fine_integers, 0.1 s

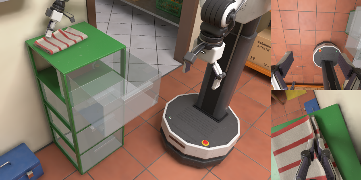R 744 -637 923, 54 -1 -84, -25 -96 -14, 7. L 680 247 1112, 0 0 -100, 0 -100 0, 96. Camera 1257 534 1580, -54 -53 -65, -72 69 4
74416,-63694,92310,-29181,4388,-8584,701,68011,24741,111201,-31400,1,26,9600

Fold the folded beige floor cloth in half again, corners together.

74338,-63687,92354,-29180,4385,-8591,813,68005,24719,111197,-31406,2,11,9600
